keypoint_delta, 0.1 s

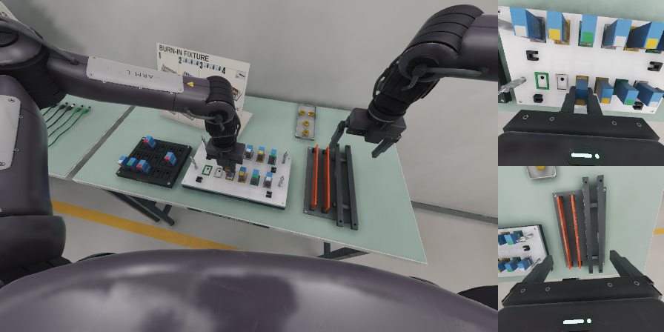R 302 402 317, 0 100 0, 97 0 -24, 110. L -69 519 326, 0 100 0, 97 0 -23, 19. Base. Camera 602, 0 84 54, 100 0 0

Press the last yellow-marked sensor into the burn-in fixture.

L500501500481499504518499495
